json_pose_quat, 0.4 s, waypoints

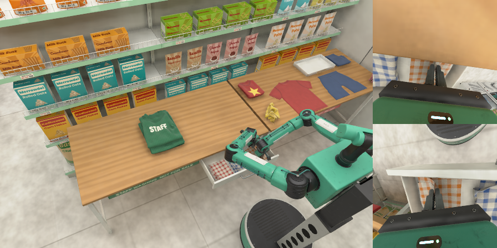R 475 -6 754, 1 -34 -94, -11 93 -34, 3. L 579 7 757, -10 -34 -94, 15 -94 32, 5. Base. Camera -139 1034 2359, 56 -30 -77, -43 -90 4
{"right": {"position": [0.475, -0.006, 0.754], "rotation": [0.003, 0.056, -0.984, 0.172], "gripper": 0.003}, "left": {"position": [0.579, 0.007, 0.757], "rotation": [0.167, 0.982, 0.068, -0.061], "gripper": 0.005}, "base": [0.000, 0.000, 0.000]}

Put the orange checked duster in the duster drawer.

{"right": {"position": [0.473, 0.014, 0.730], "rotation": [0.003, 0.064, -0.977, 0.204], "gripper": 0.000}, "left": {"position": [0.577, 0.028, 0.733], "rotation": [0.199, 0.975, 0.074, -0.063], "gripper": 0.003}}
